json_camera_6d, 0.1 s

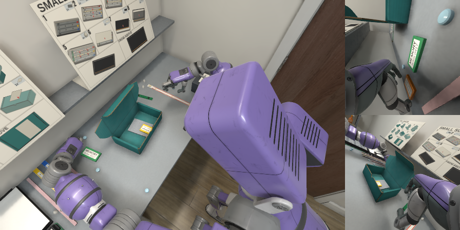R -2 -110 845, -34 57 75, -92 -5 -38, 30, tips 16 16 107, 16 77 107, 6 43 74, -10 40 66. L -462 146 795, -67 9 74, -45 74 -50, 43, tips 15 -7 120, 15 -87 120, 6 -44 74, -10 -40 66. Base. Camera 1620, 0 -56 -83
{"right": {"position": [-0.002, -0.110, 0.845], "rotation": [0.179, 0.820, -0.543, -0.924, -0.050, -0.379], "gripper": 0.030, "thumb": [0.016, 0.016, 0.107], "index": [0.016, 0.077, 0.107], "middle": [0.006, 0.043, 0.074], "ring": [-0.010, 0.040, 0.066]}, "left": {"position": [-0.462, 0.146, 0.795], "rotation": [0.592, 0.664, 0.456, -0.446, 0.741, -0.502], "gripper": 0.043, "thumb": [0.015, -0.007, 0.120], "index": [0.015, -0.087, 0.120], "middle": [0.006, -0.044, 0.074], "ring": [-0.010, -0.040, 0.066]}, "base": [0.000, 0.000, 0.000]}

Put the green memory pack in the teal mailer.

{"right": {"position": [-0.002, -0.110, 0.845], "rotation": [0.179, 0.820, -0.544, -0.924, -0.050, -0.380], "gripper": 0.029, "thumb": [0.016, 0.016, 0.107], "index": [0.016, 0.077, 0.107], "middle": [0.006, 0.043, 0.074], "ring": [-0.010, 0.041, 0.066]}, "left": {"position": [-0.472, 0.148, 0.810], "rotation": [0.591, 0.666, 0.455, -0.447, 0.740, -0.502], "gripper": 0.044, "thumb": [0.015, -0.006, 0.119], "index": [0.015, -0.086, 0.120], "middle": [0.006, -0.044, 0.074], "ring": [-0.010, -0.040, 0.066]}, "base": [0.000, 0.000, 0.000]}
